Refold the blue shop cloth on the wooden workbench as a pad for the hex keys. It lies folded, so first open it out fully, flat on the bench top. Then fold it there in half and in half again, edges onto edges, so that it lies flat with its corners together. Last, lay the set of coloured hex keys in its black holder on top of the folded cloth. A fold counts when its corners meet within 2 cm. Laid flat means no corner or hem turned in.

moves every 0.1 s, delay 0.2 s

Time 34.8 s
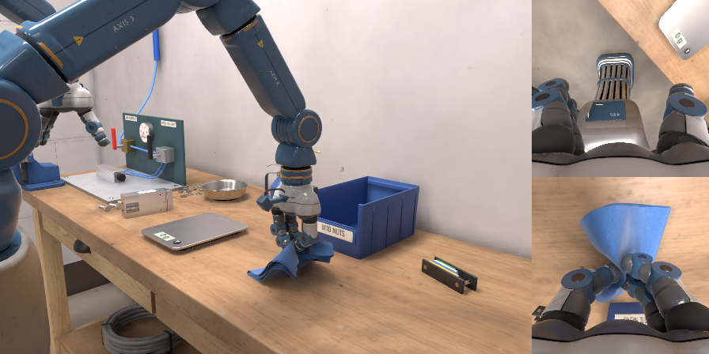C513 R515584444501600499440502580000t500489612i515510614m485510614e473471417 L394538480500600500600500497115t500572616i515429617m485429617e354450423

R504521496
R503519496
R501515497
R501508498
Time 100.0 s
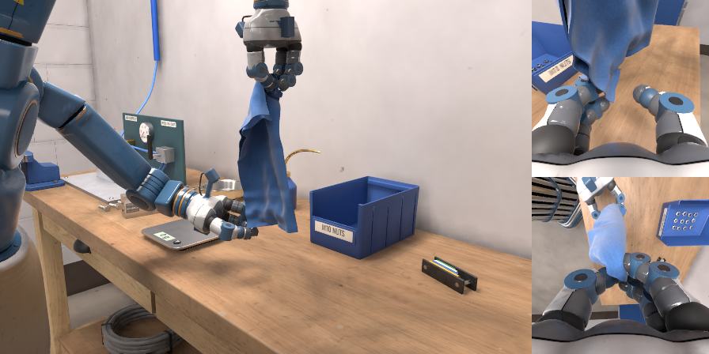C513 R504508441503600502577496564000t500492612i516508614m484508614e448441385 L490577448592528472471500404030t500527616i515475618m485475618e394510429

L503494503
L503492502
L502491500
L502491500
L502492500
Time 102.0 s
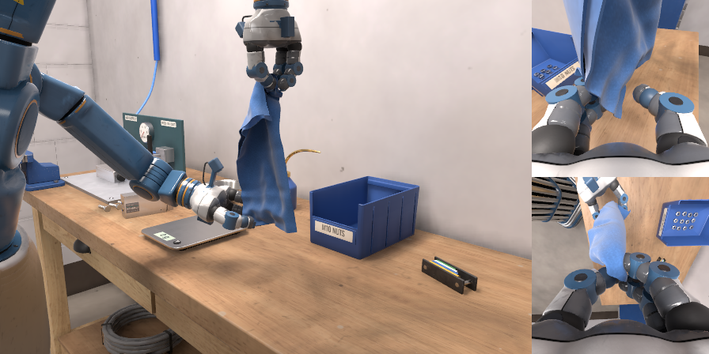C513 R504508441503600502577496564000t500492612i516508614m484508614e448441385 L492572449592528472471500404028t500526616i515476618m485476618e394507429

Lt500495500i500506500m500506500
L500500501t500495500i500506499m500506499
Lt500495500i500506499m500506499
Lt500495500i500507502m500507502
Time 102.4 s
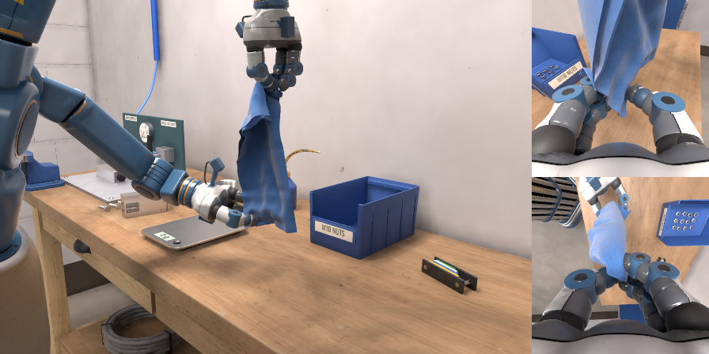C513 R504508441503600502577496564000t500492612i516508614m484508614e448441385 L493572450592528472471500404014t500519616i515482618m485482618e394508429

L500499500t500495500i500506503m500506503
Lt500495500i500508501m500508501
Lt500495500i500508498m500508498
Lt500494500
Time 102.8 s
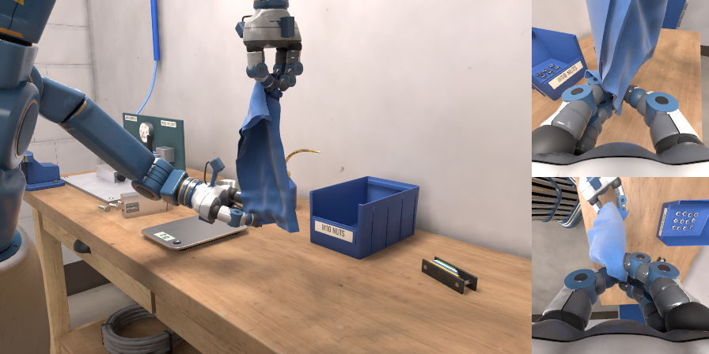C513 R504508441503600502577496564000t500492612i516508614m484508614e448441385 L493572450592528472471500404003t500513616i515487621m485487621e394509429

Lt500494500
hold
Lt500496499
Lt500498499i500503499
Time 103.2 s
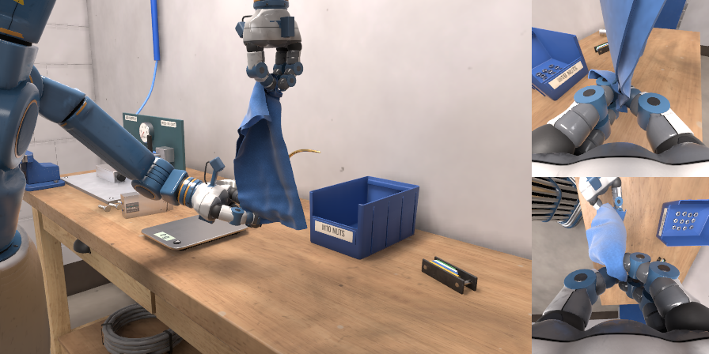C513 R504508441503600502577496564000t500492612i516508614m484508614e448441385 L493572450592528472471500404000t500508617i515492620m484491620e394508429

hold
Lt500493496
Lt500487492i499508496m501508496
Lt500482487i499513493m501513493
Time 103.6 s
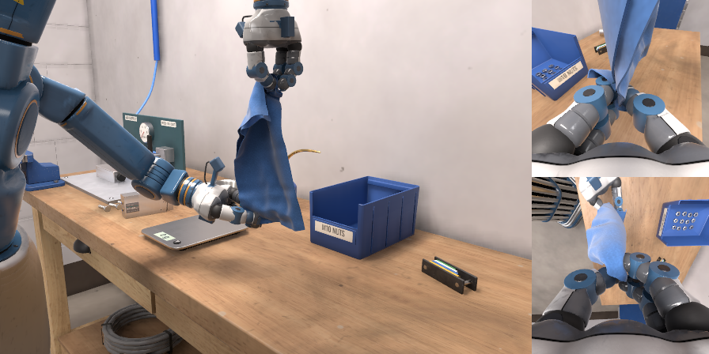C513 R504508441503600502577496564000t500492612i516508614m484508614e448441385 L493572450592528472471500404000t500507617i516492620m484491620e394508429

Lm501514492
Lm502512493
Lt500484488i498514492m503512493
hold
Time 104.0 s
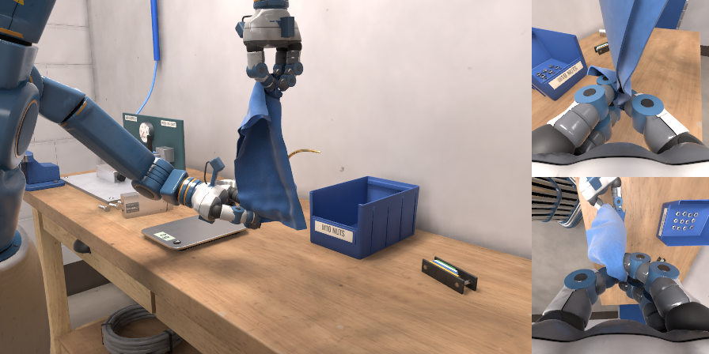C513 R504508441503600502577496564000t500492612i516508614m484508614e448441385 L493572450592528472471500404000t500504616i517493619m482494618e394508429

hold
Lm504512493
hold
Li496514491m504512492
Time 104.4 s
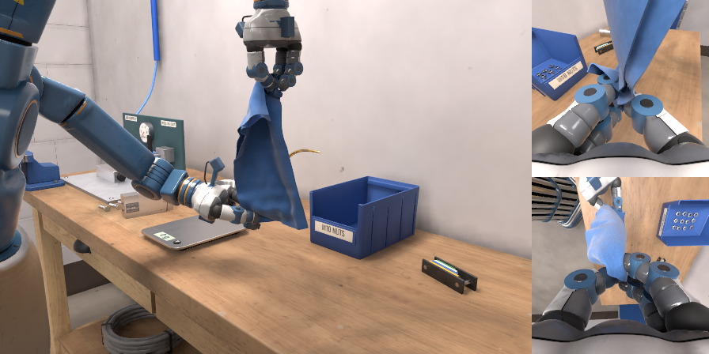C513 R504508441503600502577496564000t500492612i516508614m484508614e448441385 L493572450592528472471500404000t500504616i519494619m481495618e394508429

hold
hold
Li496513492
hold
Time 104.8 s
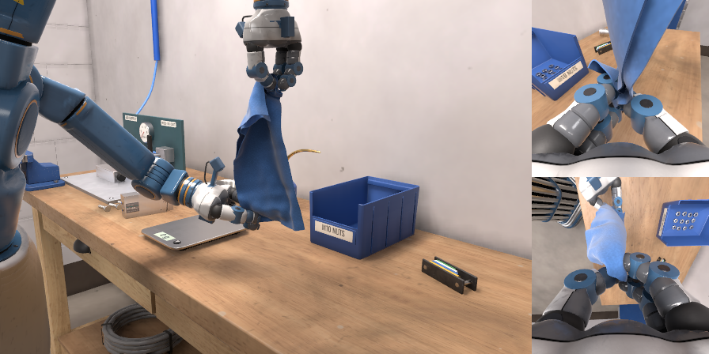C513 R504508441503600502577496564000t500492612i516508614m484508614e448441385 L493572450592528472471500404000t500503615i519495618m480497617e394508429

hold
Lt500486489
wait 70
R500501500 L494497502503500501500
R501502499501500501500 L488494504507500502500e500481497
R502502498502500501500 L482492506511500503500
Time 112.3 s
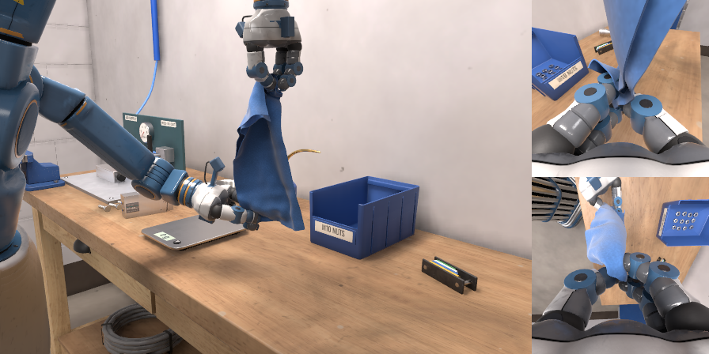C513 R504508441503600502577496564000t500492612i516508614m484508614e448441386 L492572450592528472471501404000t500503615i520495618m480497617e394507429

R503503498503501501500 L478490508513501504500
R503503498503500502500 L475489510515501505500
R503504498503500502500 L473488511516500505500m505510494
R503504498503500502500 L474486510517500505500
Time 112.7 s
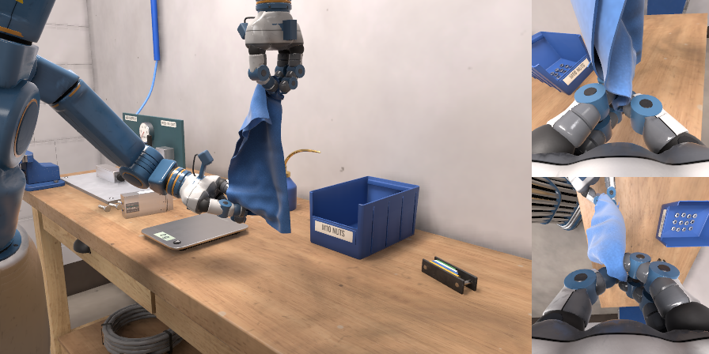C513 R505509440501600506577495563000t500492612i516508614m484508614e449441386 L484568453590537478470516406000t500502615i520495618m480497617e392493428

R504505497504500502500 L476484510517501506500
R505506496504500503500 L479482510516501506500
R505506496504500503500 L482479510516501505500
R506507497505500503500 L484478511517501505500e495474482
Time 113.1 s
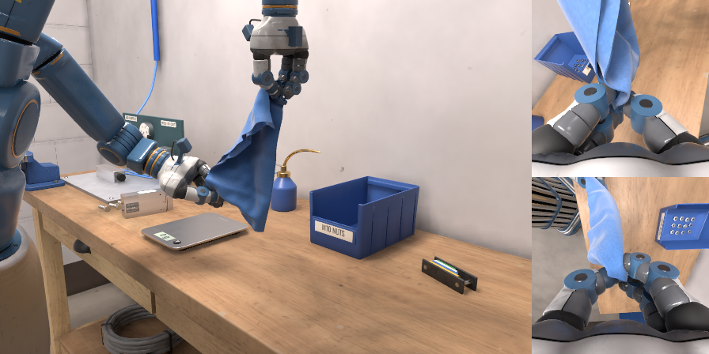C513 R507512439498599511577495563000t500492612i516508614m484508614e449441386 L472562459587548489468538413000t500502615i520495618m479498616e388479423

R506507496506500504500 L485477510517500505500e496476480
R506507496505500503500 L485477509517500505500e494477481
R506507497505500503500 L485477509516500505500e493479482
R505507498505500503500 L486476510516500505500
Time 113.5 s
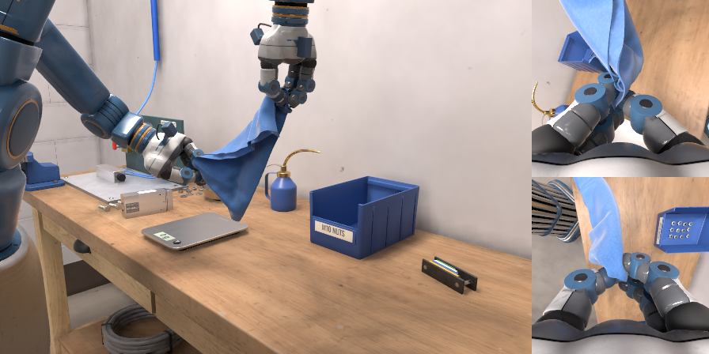C513 R509515438492598518578494563000t500492612i516508614m484508614e450442389 L465552463583556502464556426000t500502615i520496618m479499616e385468415

R505507499504500502500 L488476509517501505500
R504506499503500502500 L492475506517501505500
R504505499503500502500 L496473504516500505500
R504505500503500502500 L499472503516500505500e498487476
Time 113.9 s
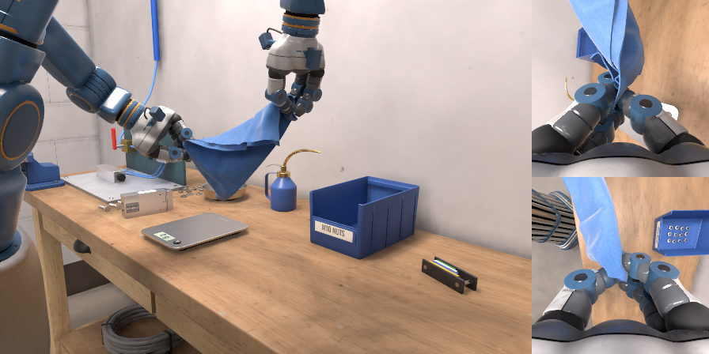C513 R512518437489596525578493562000t500492612i516508614m484508614e451443392 L459541467579559516458571443000t500502615i521496618m479499616e382460407

R503505500503500502500 L500472502516500505500
R502504500503500501500 L501474501515500505500
R501503500502500501500 L501477501513500504500
R501502500501500501500 L500483501510500503500
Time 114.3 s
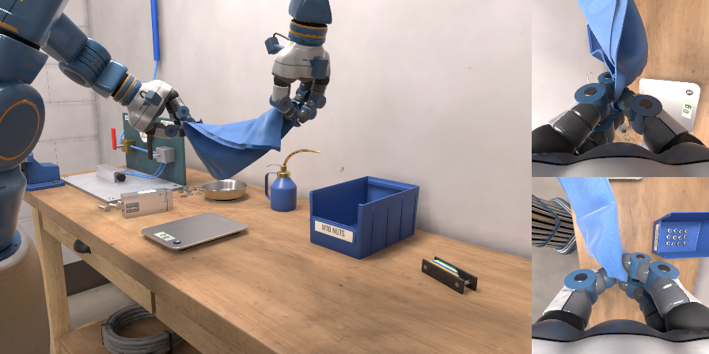C513 R513521437486595529578493562000t500492612i516508614m484508614e453444395 L459529469575559531453579462000t500502614i521496618m479499616e380454398

R501501501 L500489501507500502500
R501501500 L500495500
hold
R500500500501500500500 L500499500
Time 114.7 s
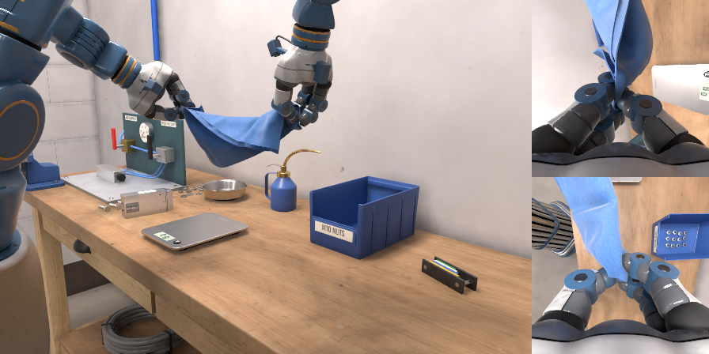C513 R514522437485594530578493562000t500492612i516508614m484508614e453445396 L459522469572557538449582473000t500502614i521496618m479500616e379453394

hold
L500500500
hold
hold
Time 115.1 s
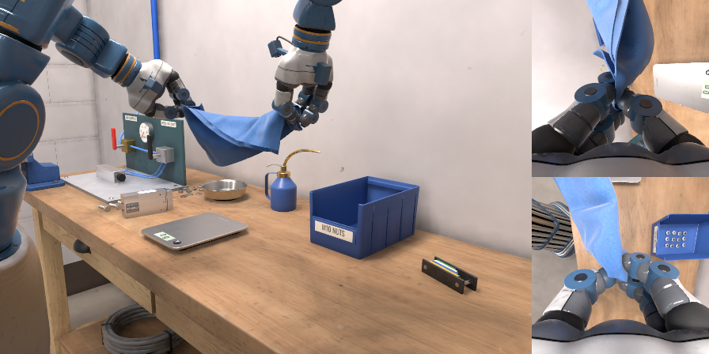C513 R514522437485594531578492562000t500492612i516508614m484508614e453445396 L459522469572557538449582473000t500502614i521496618m478500616e379453394

hold
hold
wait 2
Le496498505
L500500500e488494514
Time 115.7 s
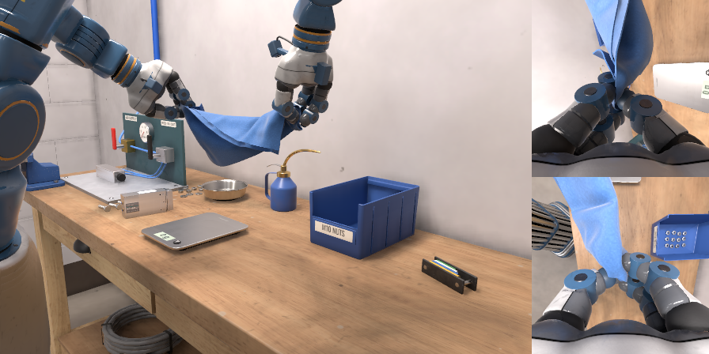C513 R514522437485594531578492562000t500492612i516508614m484508614e453445396 L459522469572557538449582473000t500502614i521496618m478500616e379453394

Le482493520
R499499500 Le481494521
Le483495520
Le485496519
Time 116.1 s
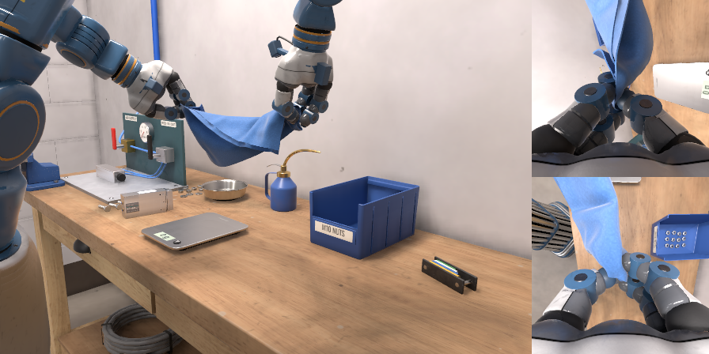C513 R514522438485594531578492562000t500492612i516508614m484508614e453445395 L459522469572557539449582473000t500502614i521496618m478500616e373450402

Le487498516
Le489500513
R500502499501500501500 L501497499500500501500
R500505499503500503500 L504491498499499502500
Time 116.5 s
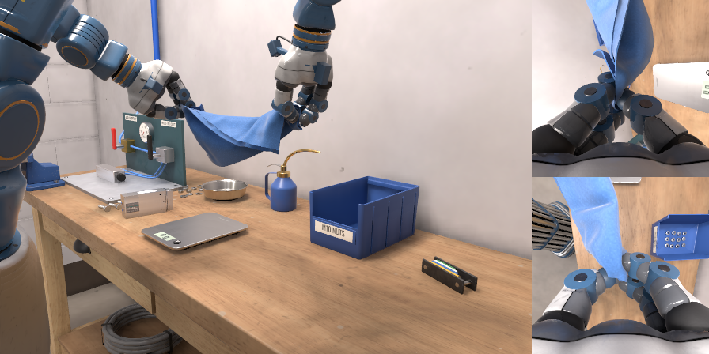C513 R514522437485594531578492562000t500492612i516508614m484508614e453445395 L459522469572557539449582473000t500502614i521496618m478500616e367449409

R501509499506500506500 L507485498498498502500e480502527
R501514499509500508500 L509478500498496503500e482505527
R501517498510500510500 L512475499497496504500
R501518497511500511500 L513473498497496505500
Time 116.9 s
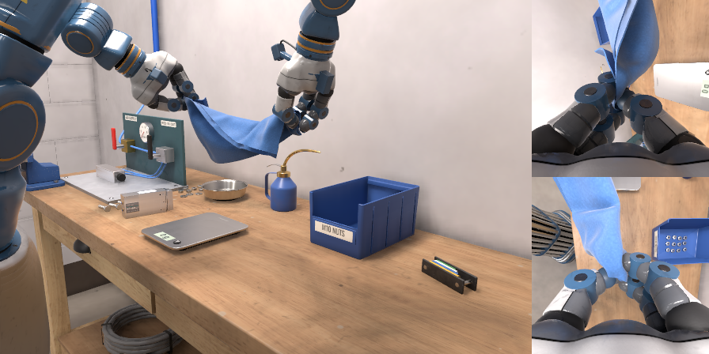C513 R514526437477589539579493561000t500492612i516508614m484508614e457448399 L462516469568561540447579469000t500502614i521496617m478500615e360450419

R500518499512501510500 L514474495497496505500
R496519501512501509500 L516476493497496504500
R490520504511500509500 L519478491497496504500
R486521506509500509500 L521480489497497504500
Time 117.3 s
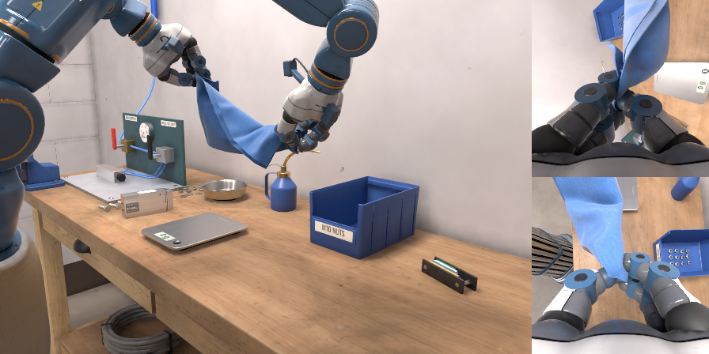C513 R513534437465576554580495560000t500492612i516508614m484508614e465455403 L468504467561568541444574462000t500502614i521496617m478500615e362454423

R485521507509500508500 L521483488498497503500
R485519507508500508500 L520484490499496503500
R488515506507500506500 L517486491499497503500
R491511504505500504500 L512490493499498502500
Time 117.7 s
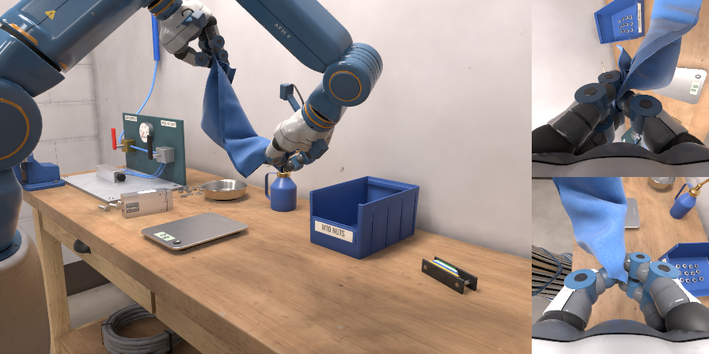C513 R507544440455563564580497559000t500492612i516508614m484508614e470461405 L477496462555572542442569456000t500502614i521496617m478500615e373459419

R494507502503500503500 L507494496
L503497498
L500498499500500500500
hold
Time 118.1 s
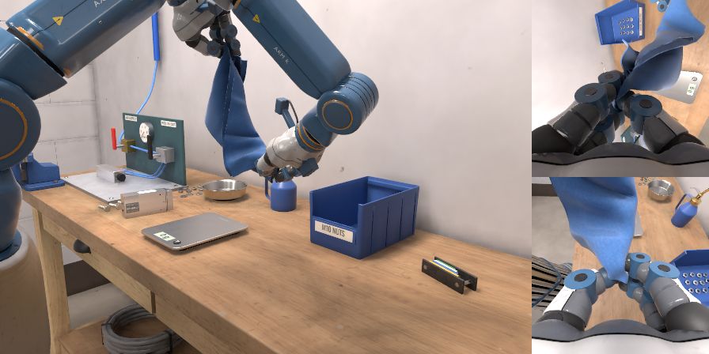C513 R504547441453557567581497559000t500492612i516508614m484508614e473464406 L481493460553574542442567455000t500502614i521496617m478500615e378462417

R500500500 L500500500
hold
hold
hold
hold
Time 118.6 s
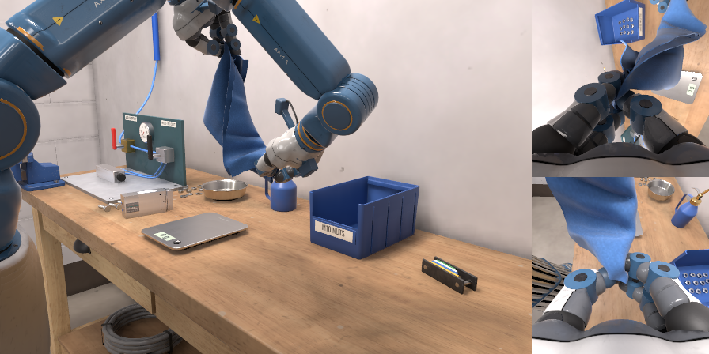C513 R504547441453557567581497559000t500492612i516508614m484508614e473464406 L481493460553574542442567454000t500502614i521496617m478500615e378462417

hold
hold
hold
hold
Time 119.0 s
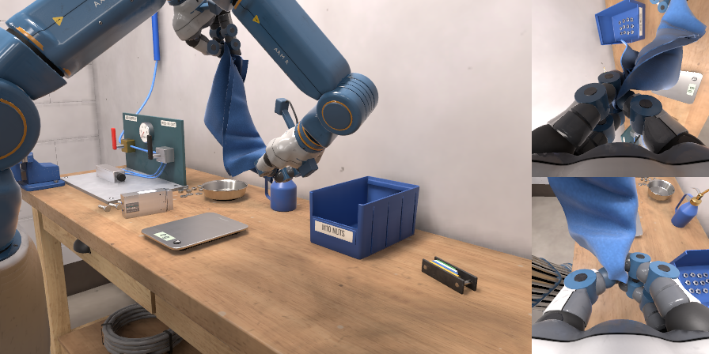C513 R504547441453558567581497559000t500492612i516508614m484508614e473464406 L481493460553574542442567454000t500502614i521496617m478500615e378462417

hold
R501501499
R501503499e501504505
R502504499
R502505498
R502505497
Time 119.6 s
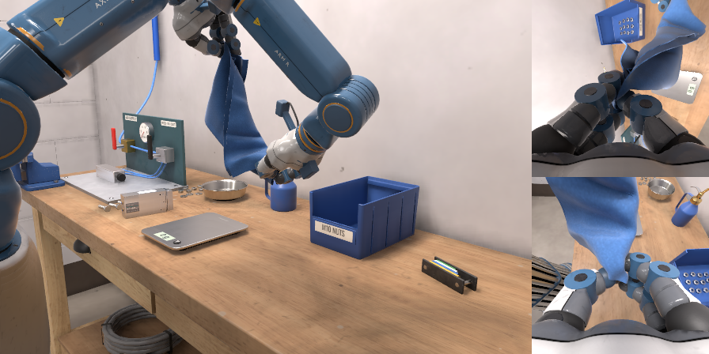C513 R505548441453557567581497559000t500492612i516508614m484508614e473465408 L481493460553574542442567454000t500502614i521496617m478500615e378462417

R502504498
R502504498
R502504499
R502503499
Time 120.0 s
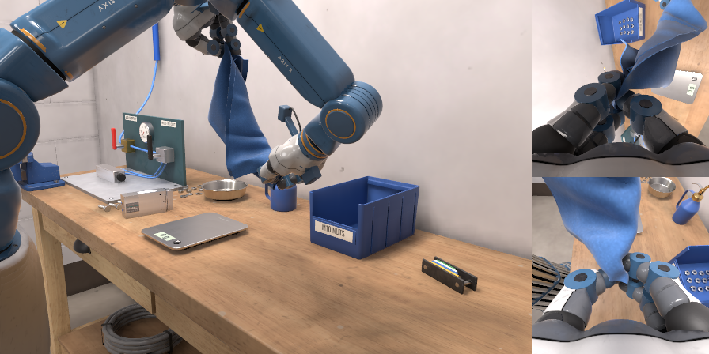C513 R506550440453557567581498559000t500492612i516508614m484508614e474467408 L481493460553574542442567455000t500502614i521496617m478500615e378462417

R501503498
R501504498
R501504498
R501503499
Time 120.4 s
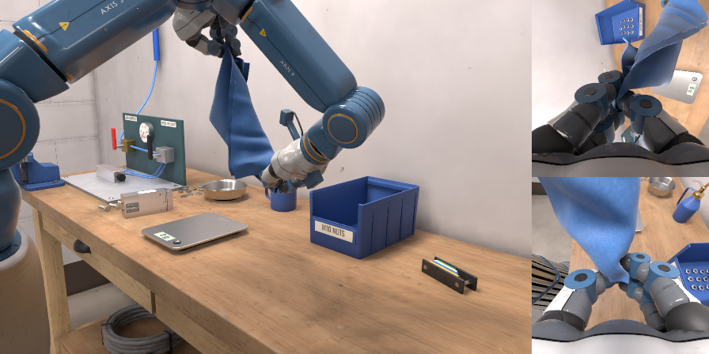C513 R506552440453557567581497559000t500492612i516508614m484508614e475469408 L481493460553574542442567455000t500502614i521496617m478500615e378462417

R501503499
R502503498
R502503498
R501503499
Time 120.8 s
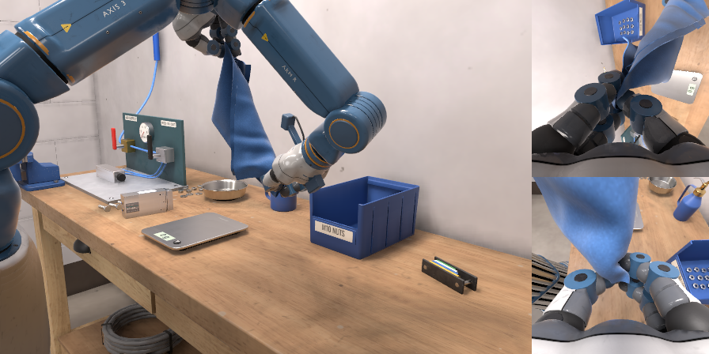C513 R507554439453557567581498559000t500492612i516508614m484508614e476470409 L481493460553574542442567454000t500502614i521496617m478500615e378462417

R501503499
R501503498
R501503498
R501502499
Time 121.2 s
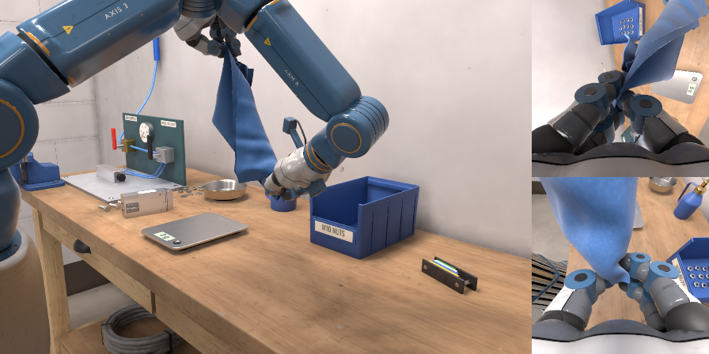C513 R508555439453557567581498559000t500492612i516508614m484508614e477471409 L481493460553574542442567454000t500502614i521496617m478500615e378462417

hold
hold
hold
hold
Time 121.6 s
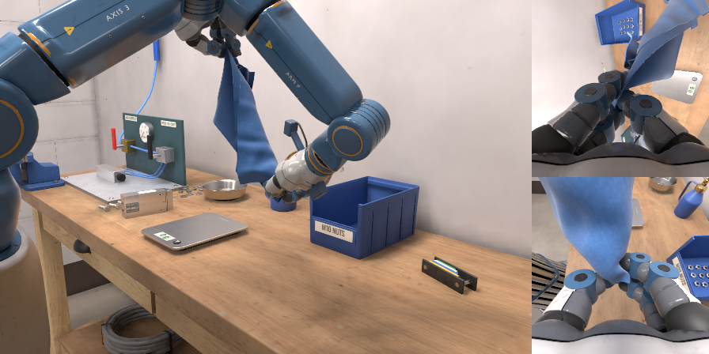C513 R508556438453557567581497559000t500492612i516508614m484508614e478472409 L481493460553574542442567455000t500502614i521496617m478500615e378462417

hold
R495501501503502502500 L505500500501500498500
R490502502506505504500 L511500499502501495500
R486503503508507506500 L516501498504502493500
R483503504510507507500 L519502499505503491500
R482504504510508507500 L520502499505503491500
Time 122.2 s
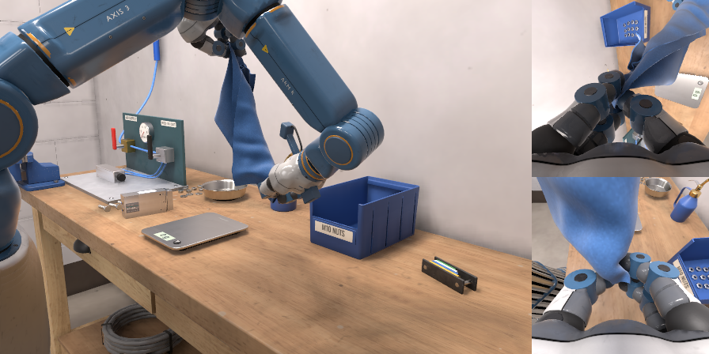C513 R504557439454549574584498554000t500492612i516508614m484508614e478472408 L485494460558569543446572458000t500502614i521496617m478500615e379462417

R483504504509508507500 L519501499505503492500
R486502503508506506500 L515500499504502493500
R490501502506503504500m501497499 L510500499502501495500
R495501500t500500499i500499499m501500500 L505500499
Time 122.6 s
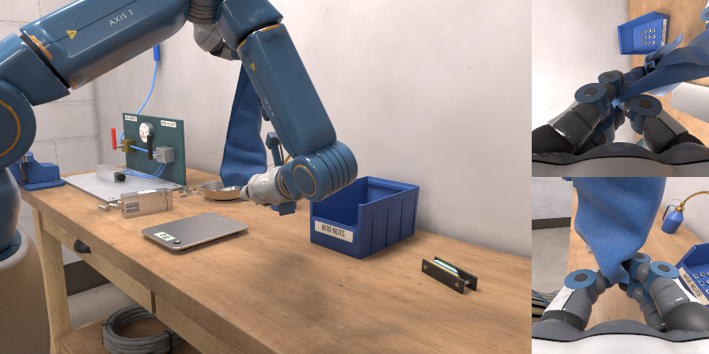C513 R497558441459534585590500544000t500492612i516508614m484508614e480474406 L493494460568558545453581465000t500502614i521496617m478500615e382464416

Rt500493502i500506501m501506502 L501500500501500499500
R500500500500501500500t500488504i499511503m501510503
Rt500488504m501510503
Rt500492503
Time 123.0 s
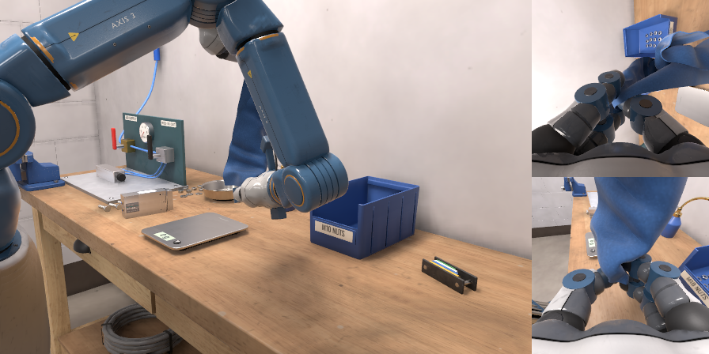C513 R496559442460531586591500542003t500487613i516512615m485512615e481475406 L495495460569556546455583466000t500502614i521496617m478500615e382465415

Ri500504501
hold
R500499499t500497500i500503500m500503500
R501498497t500495500i500505500m500506500
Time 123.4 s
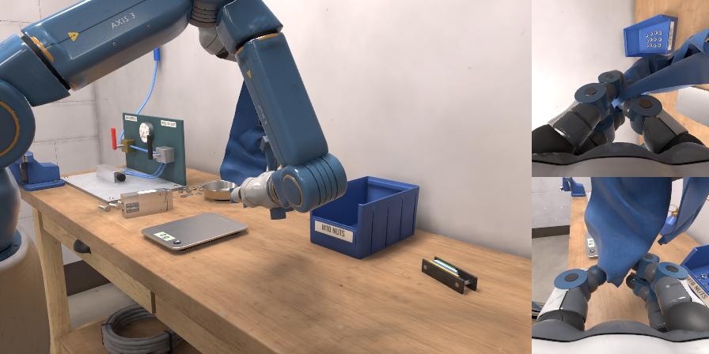C513 R496559442460531586591500542018t500479616i515519617m485519617e481475406 L495495460569556546455583466000t500502614i521496617m478500615e382465415

R503497493t500498500i500503500m500503500
R506495486t500494500i500507500m500507500
R509493480t500497500i500503500m500503500
R512491474t500493500i500507500m500507500
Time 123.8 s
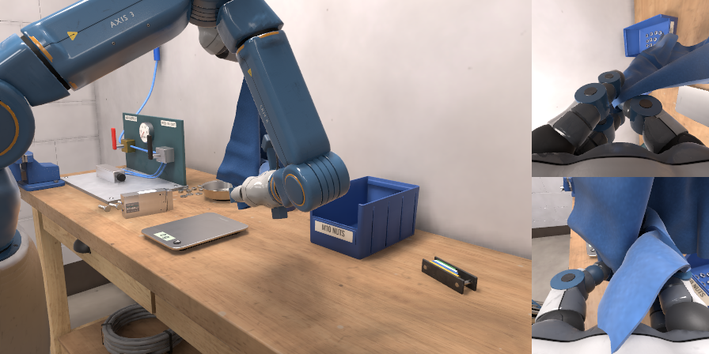C513 R497557438460531586591500542026t500475616i515523617m485523617e481474405 L495495460569556546455583466000t500502614i521496617m478500615e382465415

R514490471t500492500i500508500m500508500
R515489470e505502490
R514489470e505501486
R512490474e505499481
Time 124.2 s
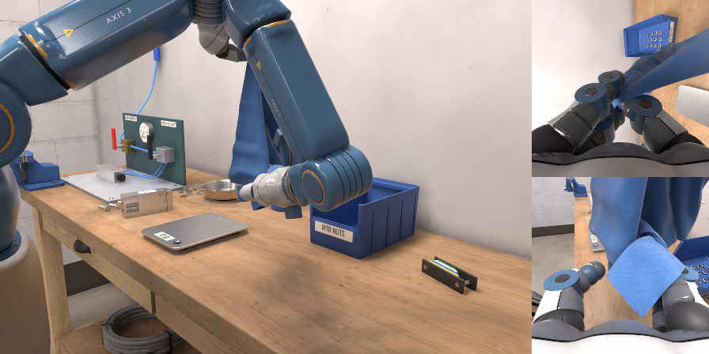C513 R503553426460531586591500542041t500468616i515530617m485531617e483474400 L495495460569556546455583466000t500502614i521496617m478500615e382465415

R509492480e504499484
R506495487e503500490
R504497493e502500493
R501499497e501500495
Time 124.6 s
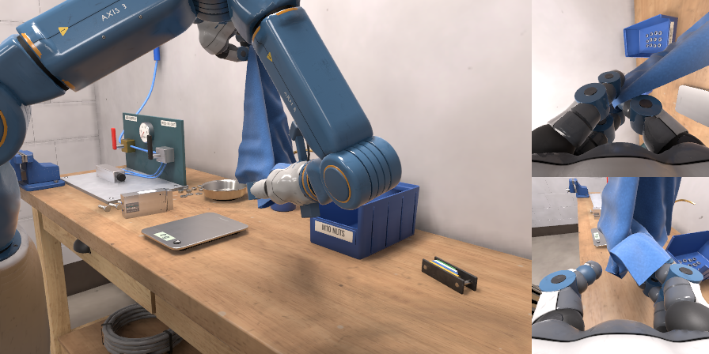C513 R507550417460531586591500542045t500466616i515533617m485533617e485474393 L495494460569556546455583466000t500502614i521496617m478500615e382464415

hold
hold
hold
hold
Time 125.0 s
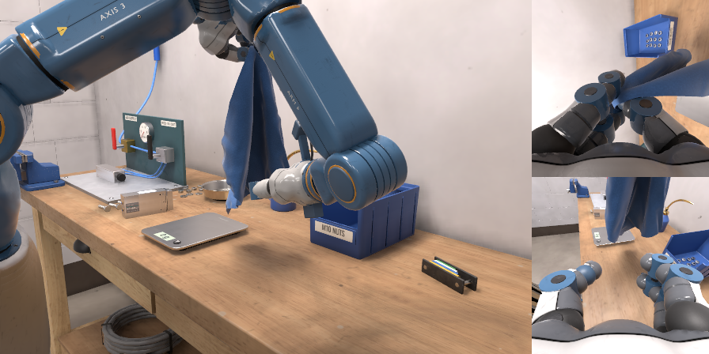C513 R507549416460531586591500542045t500466616i515533617m485533617e485474392 L495495460569556546455583466000t500502614i521496617m478500615e382465415

hold
hold
hold
hold
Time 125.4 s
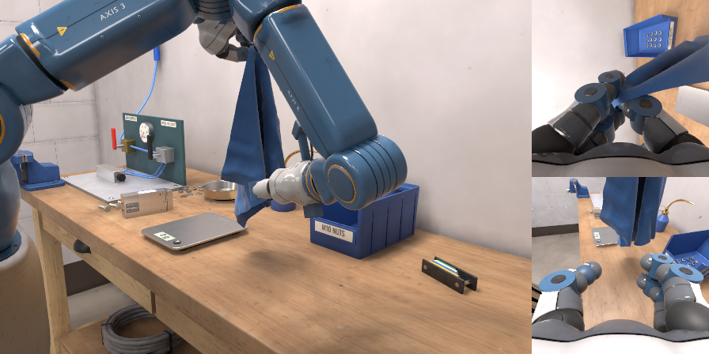C513 R508549416460531586591500542045t500466616i515533617m485533617e485474392 L495495460569556546455583466000t500502614i521496617m478500615e382465415

hold
hold
hold
hold
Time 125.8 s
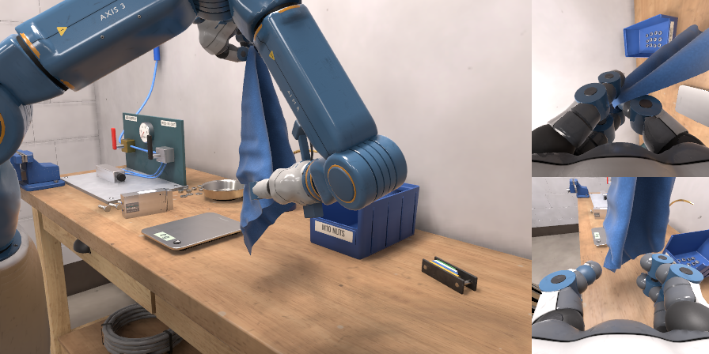C513 R508549416460531586591500542045t500466616i515533617m485533617e485474392 L495495460569556546455583466000t500502614i521496617m478500615e382465415

hold
hold
hold
hold
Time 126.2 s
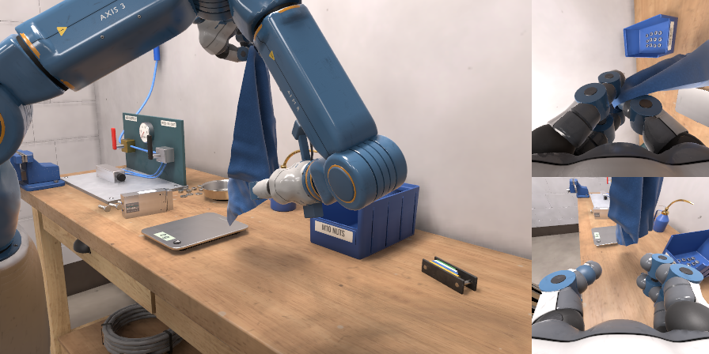C513 R508549416460531586591500542045t500466616i515533617m485533617e485474392 L495495460569556546455583466000t500502614i521496617m478500615e382465415

hold
hold
hold
hold
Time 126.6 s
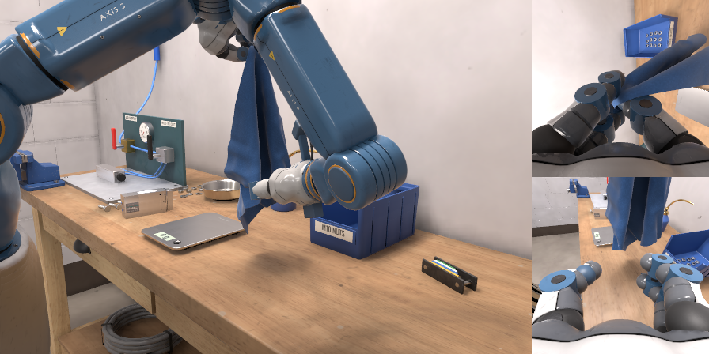C513 R508549416460531586591500542045t500466616i515533617m485533617e485474392 L495495460569556546455583466000t500502614i521496617m478500615e382465415

hold
hold
hold
hold
